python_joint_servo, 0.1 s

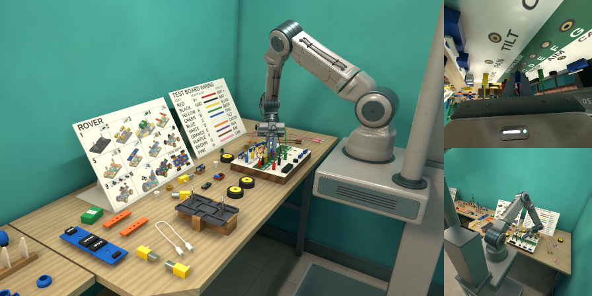R joints 2 56 -29 106 -134 -75 -2, 427 -67 62, -35 60 -72, -87 -49 1, 11. Torso joints 533. Base. Camera -73 1168 609, 47 -80 -38, -85 -52 2
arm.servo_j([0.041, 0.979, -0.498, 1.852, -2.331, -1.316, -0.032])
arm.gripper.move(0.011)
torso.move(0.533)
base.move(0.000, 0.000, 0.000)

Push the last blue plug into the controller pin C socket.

arm.servo_j([0.042, 0.995, -0.492, 1.847, -2.324, -1.305, -0.035])
arm.gripper.move(0.000)
